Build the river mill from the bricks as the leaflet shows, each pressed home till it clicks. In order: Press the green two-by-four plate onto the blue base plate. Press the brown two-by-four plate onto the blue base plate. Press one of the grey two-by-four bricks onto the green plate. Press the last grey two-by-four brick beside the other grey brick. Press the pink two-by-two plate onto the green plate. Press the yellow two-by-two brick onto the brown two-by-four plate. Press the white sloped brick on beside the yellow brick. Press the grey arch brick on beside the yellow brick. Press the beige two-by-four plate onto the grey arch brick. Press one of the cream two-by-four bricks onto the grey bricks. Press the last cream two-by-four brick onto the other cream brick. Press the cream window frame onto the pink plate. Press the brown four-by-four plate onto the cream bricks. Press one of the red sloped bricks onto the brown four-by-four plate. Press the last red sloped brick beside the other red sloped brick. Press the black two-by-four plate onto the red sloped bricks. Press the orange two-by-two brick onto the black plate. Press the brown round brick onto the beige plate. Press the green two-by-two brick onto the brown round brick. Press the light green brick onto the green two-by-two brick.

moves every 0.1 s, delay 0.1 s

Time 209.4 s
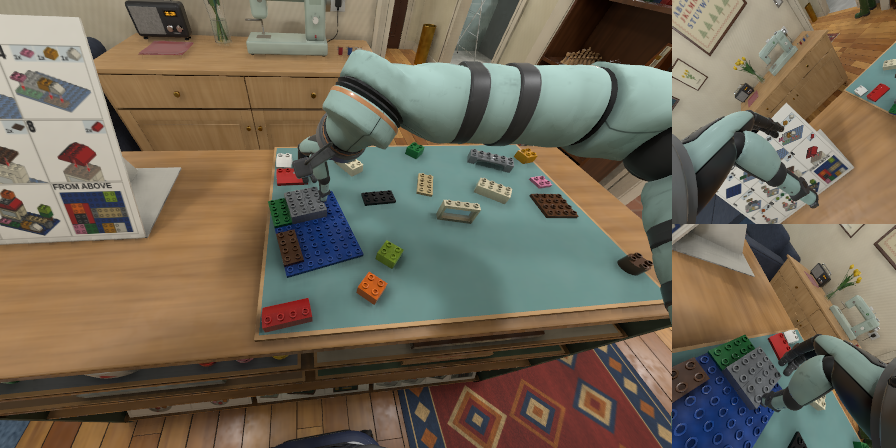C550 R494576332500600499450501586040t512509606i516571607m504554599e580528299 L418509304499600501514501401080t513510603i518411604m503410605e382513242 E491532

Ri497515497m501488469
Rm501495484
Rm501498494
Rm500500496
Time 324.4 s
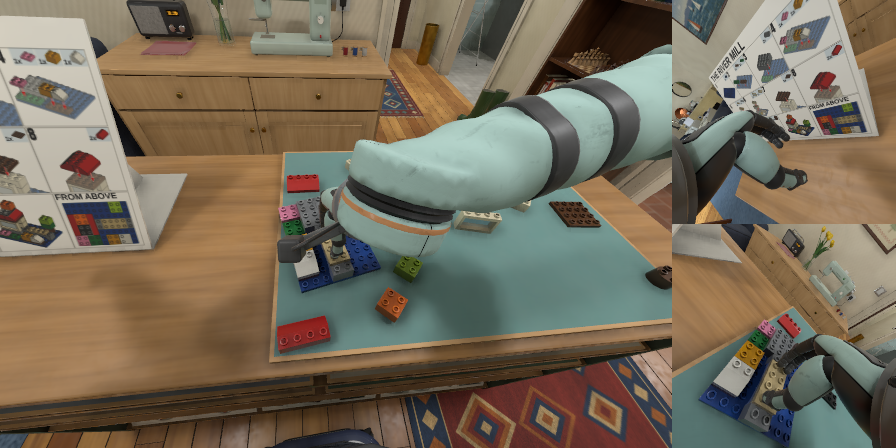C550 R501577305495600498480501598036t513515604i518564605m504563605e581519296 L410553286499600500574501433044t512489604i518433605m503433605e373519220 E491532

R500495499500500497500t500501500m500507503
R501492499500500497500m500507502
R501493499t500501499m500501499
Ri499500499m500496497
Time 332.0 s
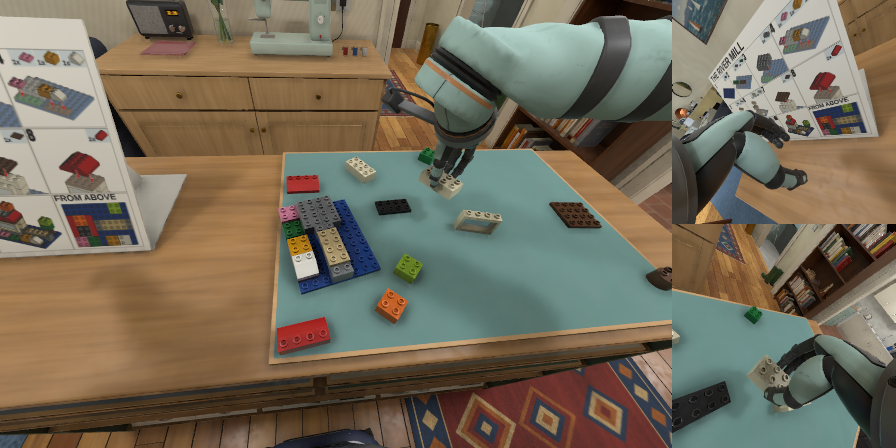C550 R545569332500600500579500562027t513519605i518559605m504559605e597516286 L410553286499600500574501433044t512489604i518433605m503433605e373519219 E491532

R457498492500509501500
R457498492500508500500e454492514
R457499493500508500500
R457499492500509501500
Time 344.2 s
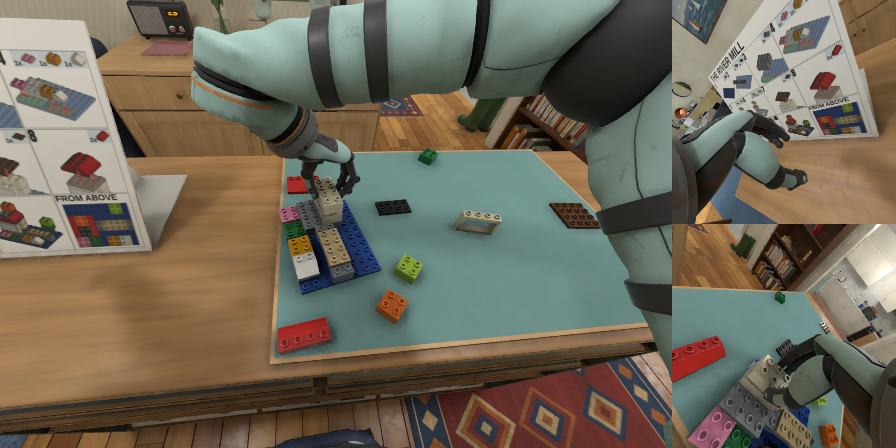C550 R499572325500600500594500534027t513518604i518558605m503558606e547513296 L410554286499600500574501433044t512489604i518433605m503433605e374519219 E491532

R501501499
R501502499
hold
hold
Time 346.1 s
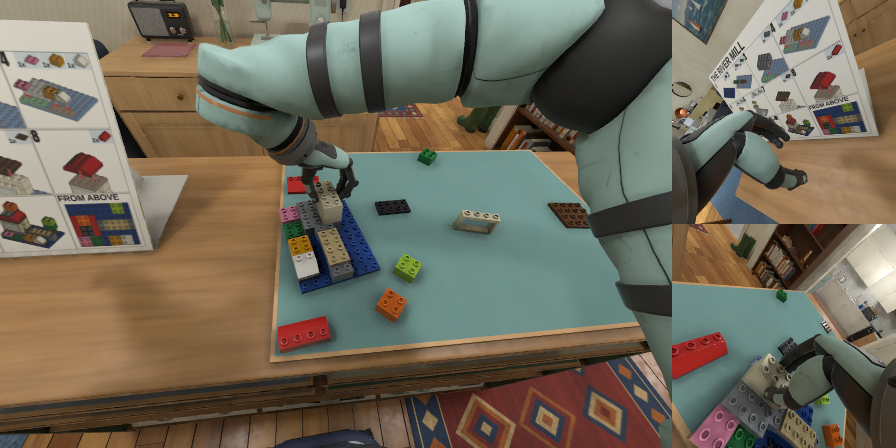C550 R499575326500600500594500534026t513519604i517557605m504557605e546515297 L410554287499600500574501433044t512489604i518433605m503433605e374519220 E491532

R502508500
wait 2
R501504499t501515497i500490498m500494499
R501501499t501500500i500499500m500499500
R501500499t500499500i500501500m500501500
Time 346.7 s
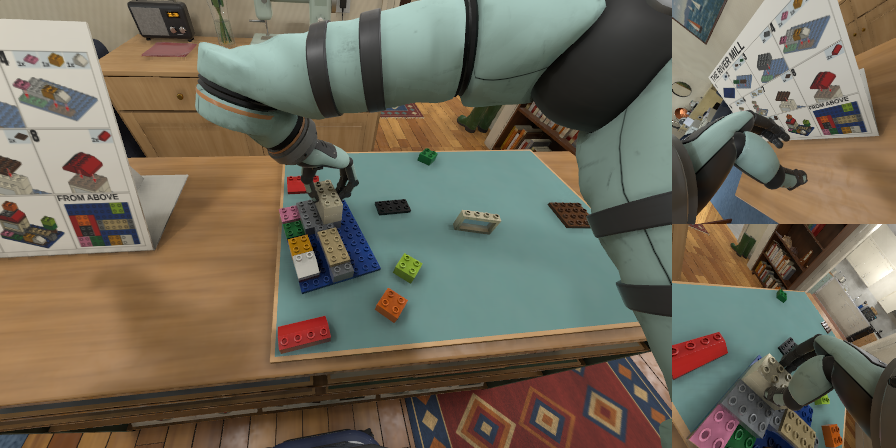C550 R499575326500600500594500534026t513519604i517557605m504557605e546515297 L410554287499600500574501433044t512489604i518433605m503433605e374519220 E491532

R501499499t500499500i500501500m500502500
R501496498t500499500i500502500m500502500
R501492498t500498500i500502500m500503500
R502488499t500492500i500509500m500508500
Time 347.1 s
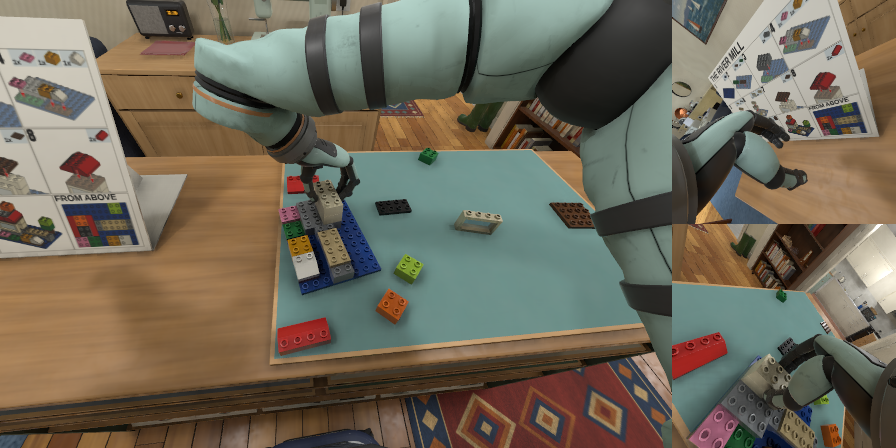C550 R499574325500600499594500534031t513516604i517560605m504560605e546514296 L410553286499600500574501433044t512489604i518433605m503433605e374519219 E491532

R502486499i500510500m500509500
R501486499t500494500i500508500e500497498
R501488499t500498500
R501493500
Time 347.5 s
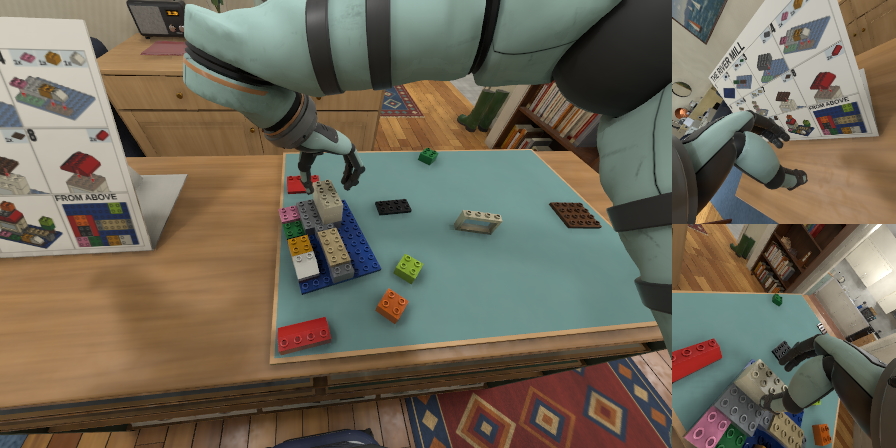C550 R499568325500600500594500534047t513509604i517569605m504569605e547511295 L410553286499600500574501433044t512489604i518433605m503433605e374519219 E491532

hold
hold
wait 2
R501500499
hold
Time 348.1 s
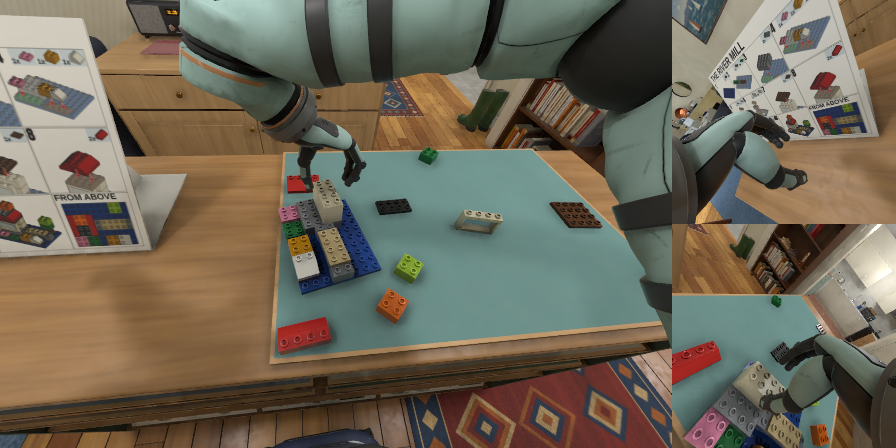C550 R499567325500600500594500534048t513509604i517569605m504569605e546510294 L410553286499600500574501433044t512489604i518433605m503433605e374519219 E491532

hold
hold
R506499499500501500500t500495500i500505500m499505500
R511498498500502500500t500490500i500511500m499511500
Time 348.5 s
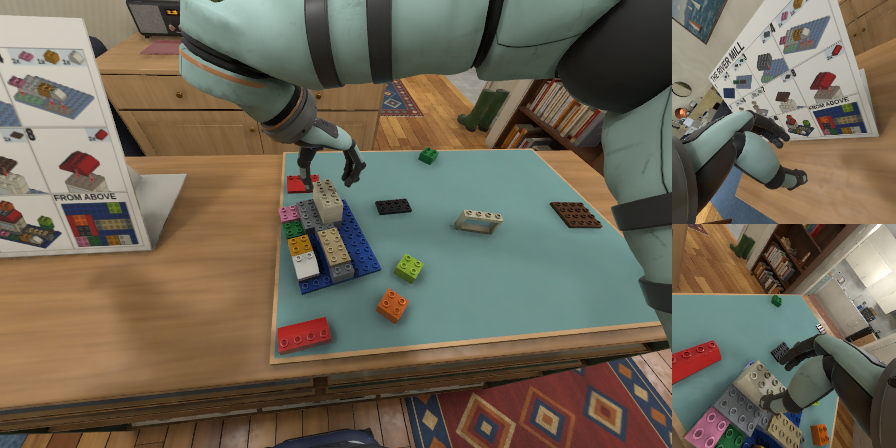C550 R499567325500600499594500534048t513509604i517569605m504569605e546510294 L410553286499600500574501433044t512489604i518433605m503433605e374519219 E491532

R518498498500504501500t500485500i500513501m500515500
R525498499500505501500m500512500
R534499498500507500500i500506500
R540499496500508500500
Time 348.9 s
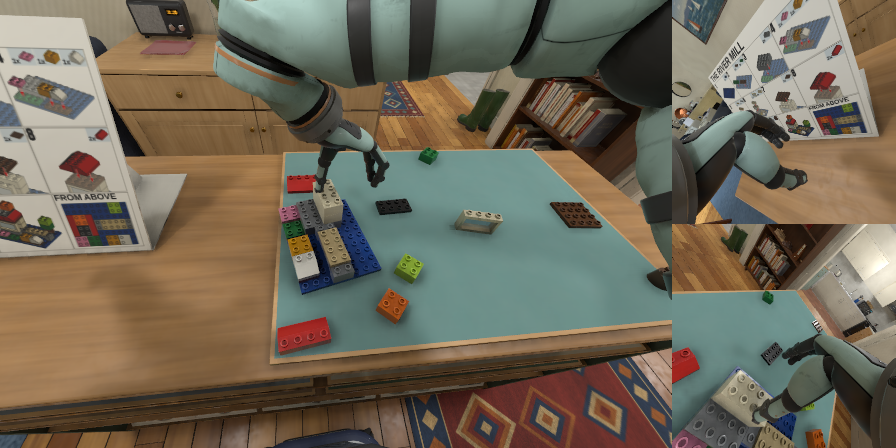C550 R508567325499600500596501528077t513494605i517584606m503584605e553509294 L410553286499600500574501433044t512489604i518433605m503433605e374519219 E491532

R542498496500509500500
R543498497500509499500
R544499498500509499500
R543500498500509500500
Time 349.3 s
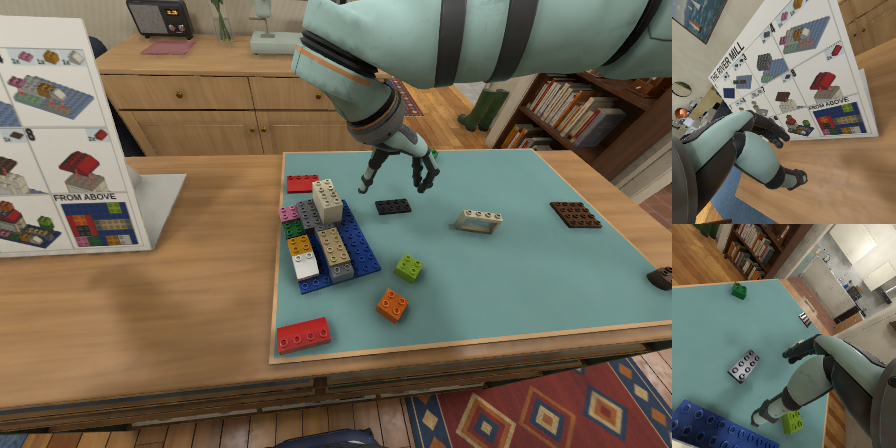C550 R526567323500600500599500515079t513493604i517585606m503585605e568508293 L410553286499600500574501433044t512489604i518433605m503433605e373519219 E491532

R543500497500509500500
R543500497500509499500
R543500497500510499500
R542499496500510500500
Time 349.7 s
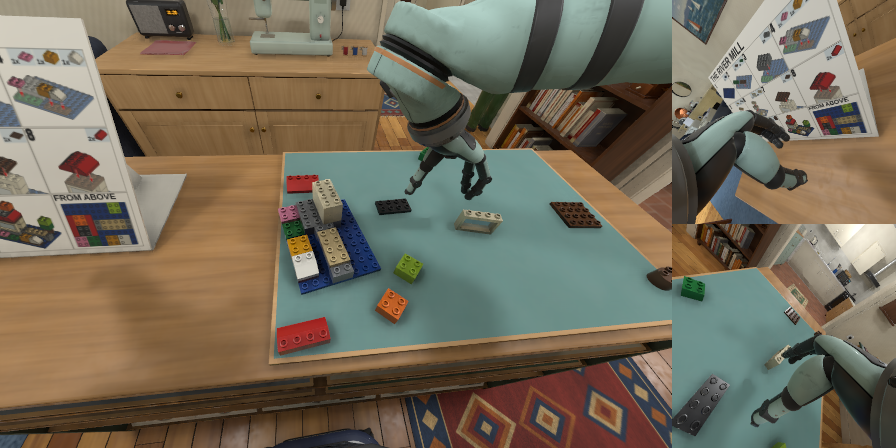C550 R545567323499600501600501501079t513493604i517585606m503585605e583508288 L410553286499600500574501433044t512489604i518433605m503433605e373519219 E491532

R541500496500509500500
R540503498499508499500
R531511499499506499500
R520519499500504500500
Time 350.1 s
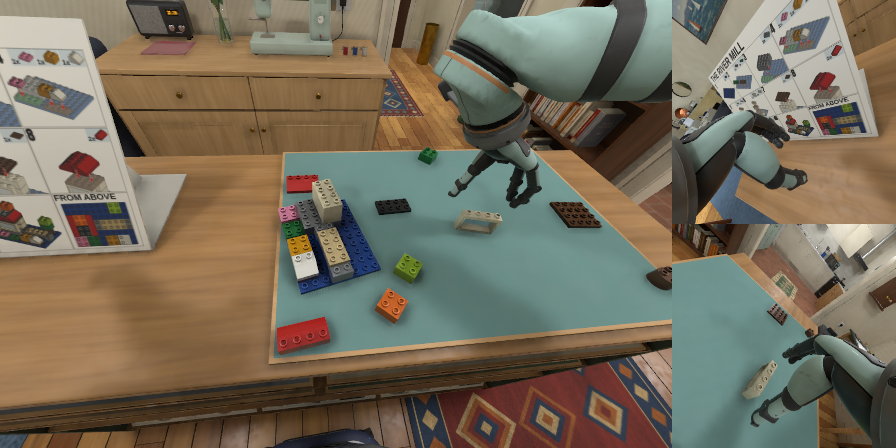C550 R562569322499600500599501488079t513493604i517585606m503585605e596509282 L410553286499600500574501433044t512489604i518433605m503433605e373519219 E491532

R511522499
R504519499
R501514499
R500509498
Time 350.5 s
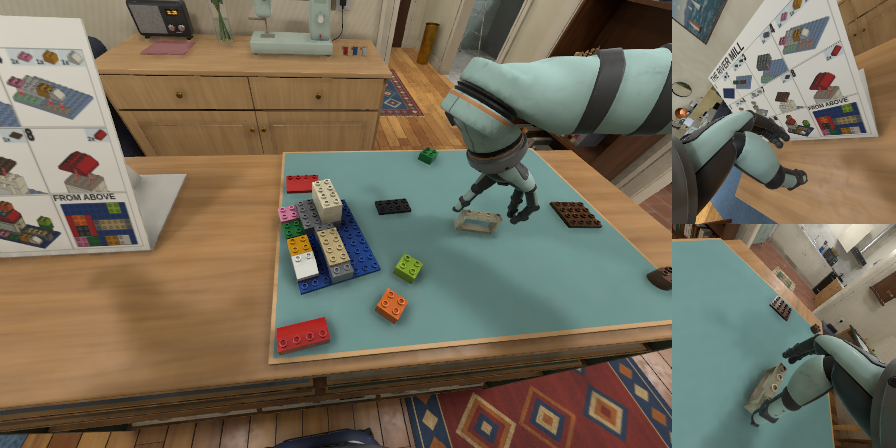C550 R566578322499600500599501485079t513493604i517585606m503585605e600514282 L410553286499600500574501433044t512489604i518433605m503433605e373519219 E491532

R500505498
hold
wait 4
R500498499
hold
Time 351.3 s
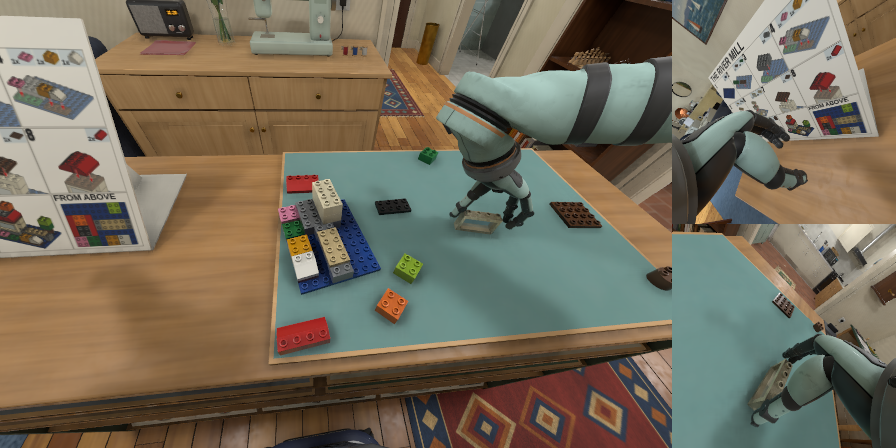C550 R566581322499600500599501485079t513493604i517585606m503585605e600516283 L410553286499600500574501433044t512489604i518433605m503433605e373519219 E491532

hold
R499497499
R499495499
R499496499
hold
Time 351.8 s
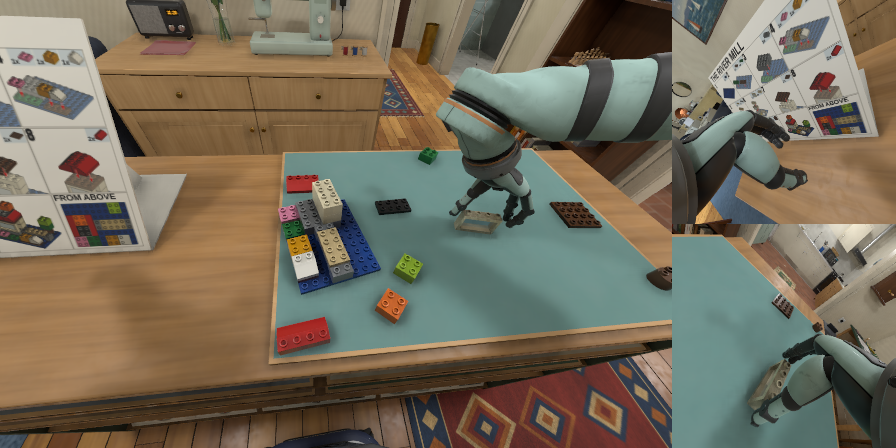C550 R566580322499600500599501485079t513493604i517585606m503585605e600515283 L410553286499600500574501433044t512489604i518433605m503433605e373519219 E491532

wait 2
Rt500506500i500497500m500495500
Rt500512500i500492500m500489500
Rt500512500i500492499m500488500
Rt500510500m500489500
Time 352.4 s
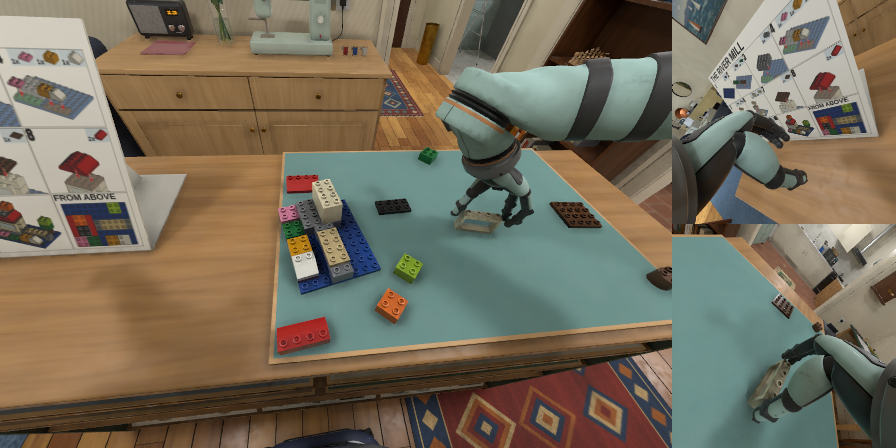C550 R565580322499600500599501485070t513499605i517581607m503581605e600515283 L410553286499600500574501433044t512489604i518433605m503433605e373519219 E491532

Rt499500500i500500499m500500499
Rt500505501i500503501m500499500
Rt500511500i500499501m500498499
Rt500514500i500496501m500496500
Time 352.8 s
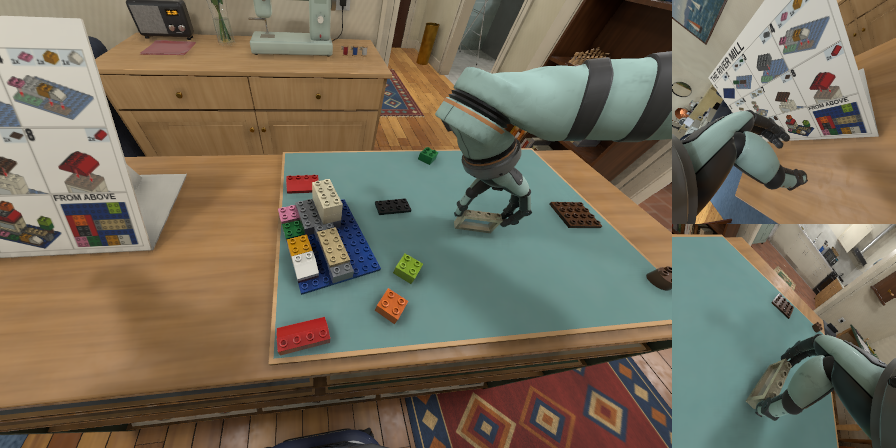C550 R565580322499600500599501485062t513502605i517578606m503576605e600515283 L410553286499600500574501433044t512489604i518433605m503433605e373519219 E491532

Rm500495500
Ri500495501m500492500
hold
hold
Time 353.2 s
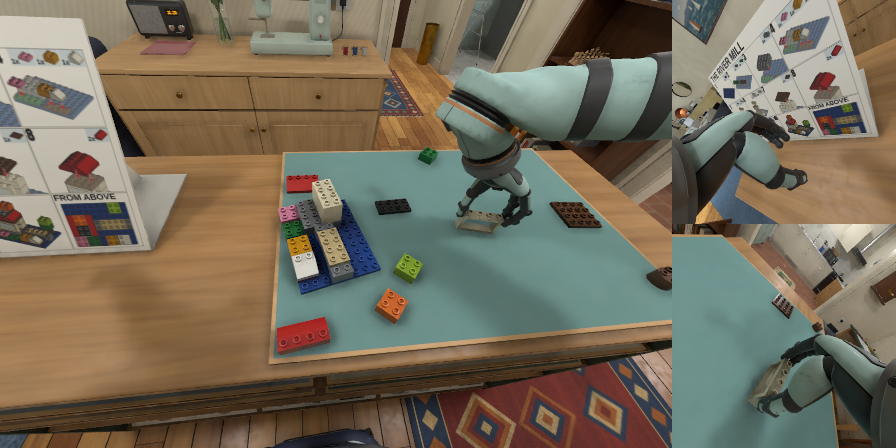C550 R565580322499600500599501485060t513506605i517578606m503577605e600515283 L410553286499600500574501433044t512489604i518433605m503433605e373519219 E491532

R500494499i500495500
R500488499
R498481499500499500500
R495475499500496499500
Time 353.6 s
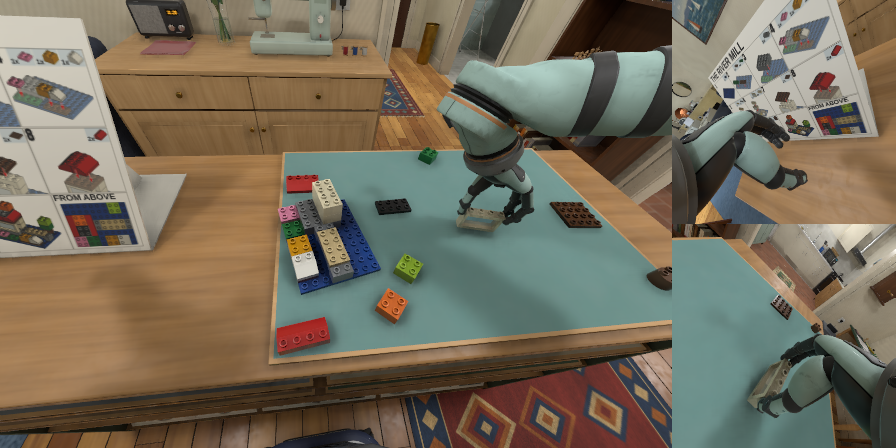C550 R565577322499600500599501485059t513505605i517577606m503577605e600514282 L410553286499600500574501433044t512489604i518433605m503433605e373519219 E491532

R489470498500491499500
R484469497500486500500
R481472498500484500500
R480477499499484500500
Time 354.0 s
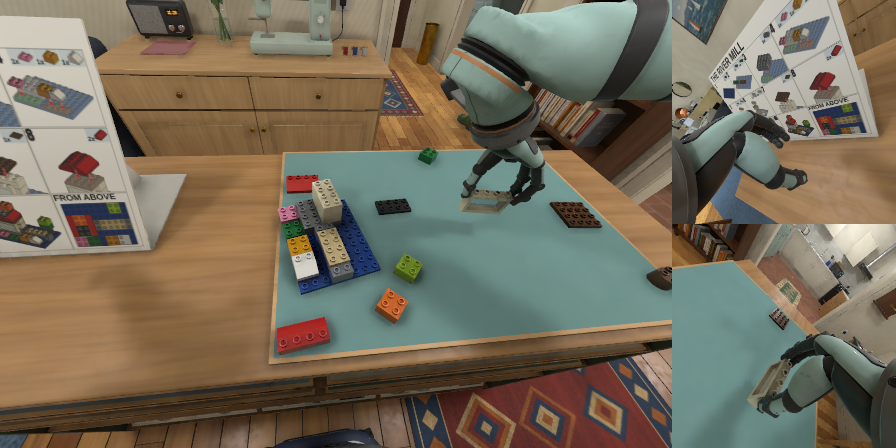C550 R561566321500600500600500498059t513505605i517577606m503577605e597507279 L410553286499600500574501433044t512489604i518433605m503433605e373519219 E491532

R480486500499484499500
R481495500500484500500
R481499500500484500500
R481499499500484500500
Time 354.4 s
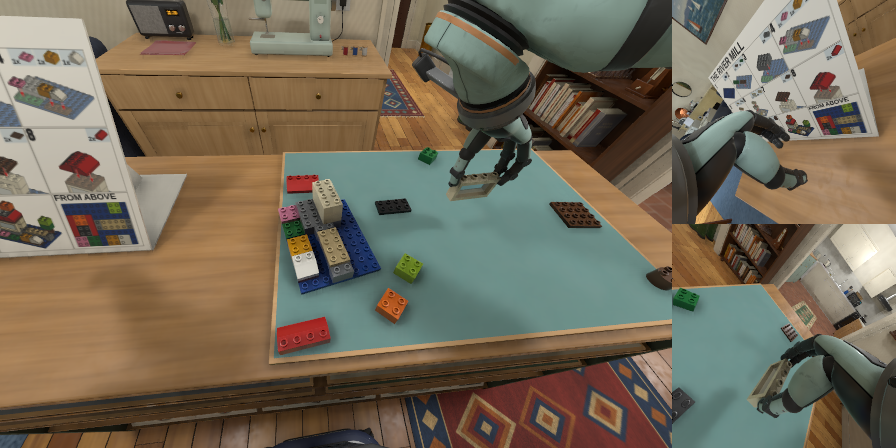C550 R552560321501600499597500523059t513505605i517577606m503577605e592503279 L410553286499600500574501433044t512489604i518433605m503433605e373519219 E491532

R481498498500484500500
R481498498500484500500
R481499499500484500500
R481499499499484500500
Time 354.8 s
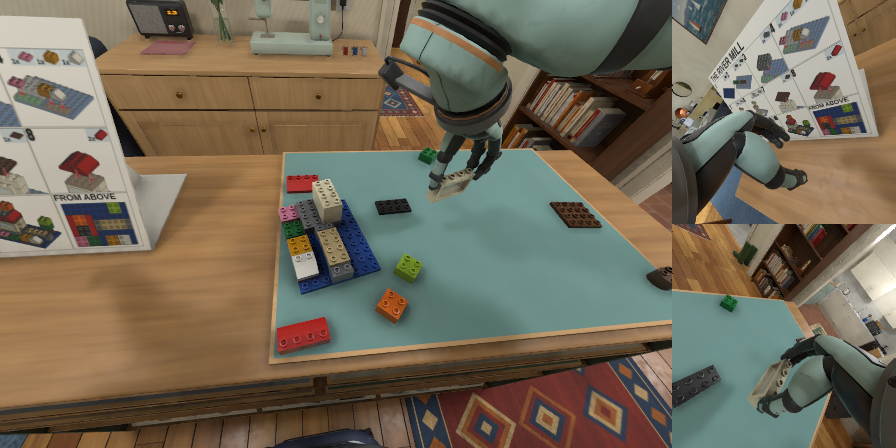C550 R543560321502600499589499546059t513505605i517577606m503577605e589502281 L410553286499600500574501433044t512489604i518433605m503433605e373519219 E491532

R481498498499484501500
R481498498500484501500
R481498498500484500500
R481499499500483500500
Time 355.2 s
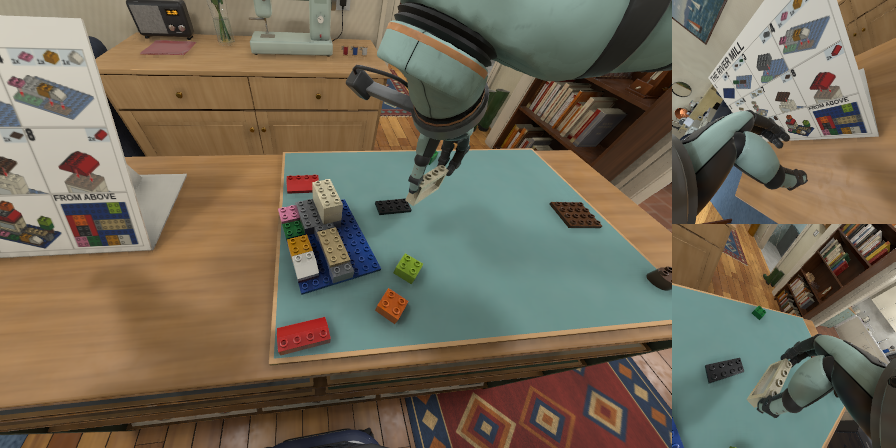C550 R534560321502600499575499566059t513505605i517577606m503577605e586502282 L410553286499600500574501433044t512489604i518433605m503433605e373519219 E491532

R481499499500483500500
R481499499500484500500
R481498499500484501500
R480497499499484501500
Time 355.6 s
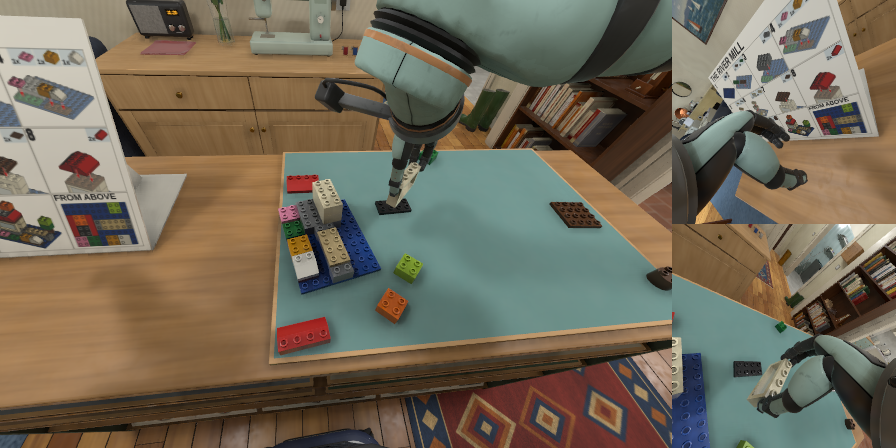C550 R526560321503600499556499583059t513505605i517577606m503577605e583502284 L410553286499600500574501433044t512489604i518433605m503433605e373519219 E491532

R480498499499484500500
R479499498500484500500e493507508
R479498498500484500500
R480498498500484500500
